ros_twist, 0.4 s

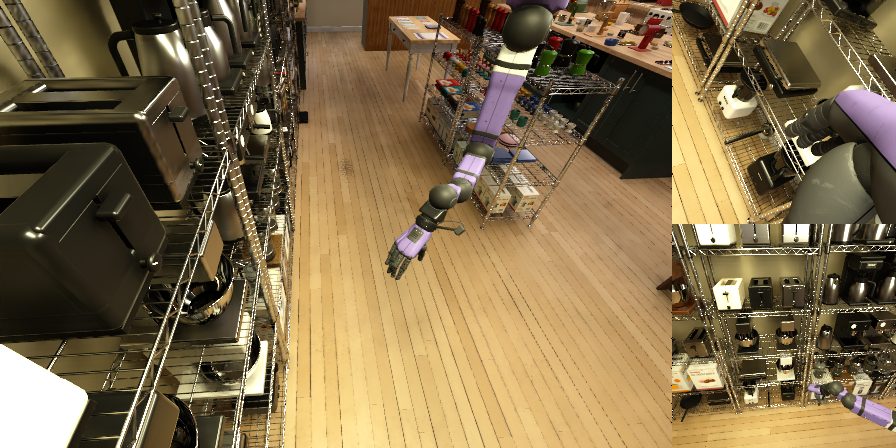R 313 358 984, 0 3 -100, 81 59 2, 93, tips 15 -10 122, 21 103 119, 4 105 123, -13 105 119, -28 101 98. Base. Camera 575 919 1730, -5 -71 -70, -100 6 0

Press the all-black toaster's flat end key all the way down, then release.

twist: {linear: {x: 0.000, y: 0.000, z: 0.000}, angular: {x: 0.00, y: 0.00, z: 0.00}}
gripper: {position: 0.093}
thumb: {thumb_x: 0.000, thumb_y: 0.000, thumb_z: 0.000}
index: {index_x: 0.000, index_y: 0.000, index_z: 0.000}
middle: {middle_x: 0.000, middle_y: 0.000, middle_z: 0.000}
ring: {ring_x: 0.000, ring_y: 0.000, ring_z: 0.000}
little: {little_x: 0.000, little_y: 0.000, little_z: 0.000}
cmd_vel: {linear: {x: 0.001, y: 0.086}, angular: {z: -0.122}}
